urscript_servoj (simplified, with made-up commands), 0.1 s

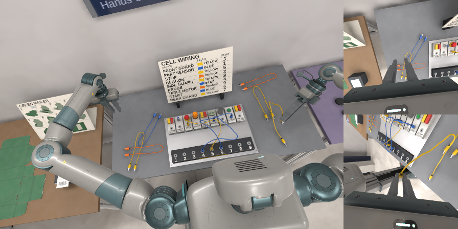R joints 91 81 -95 114 -49 85 9, 386 -350 255, -34 58 -74, 23 -72 -66, 14. L joints 113 63 -113 92 -80 87 27, 599 482 278, 0 0 -100, 0 -100 0, 27. Torso joints 776. Base. Camera 29 108 1163, 47 7 -88, -13 -98 -15
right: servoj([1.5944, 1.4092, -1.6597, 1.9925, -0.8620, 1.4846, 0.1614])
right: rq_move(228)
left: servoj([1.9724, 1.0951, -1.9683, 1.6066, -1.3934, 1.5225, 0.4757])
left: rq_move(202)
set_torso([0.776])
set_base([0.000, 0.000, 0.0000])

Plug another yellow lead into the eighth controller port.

right: servoj([1.5870, 1.4173, -1.6608, 2.1295, -0.9047, 1.3187, -0.0649])
right: rq_move(254)
set_base([0.000, 0.000, -0.0001])
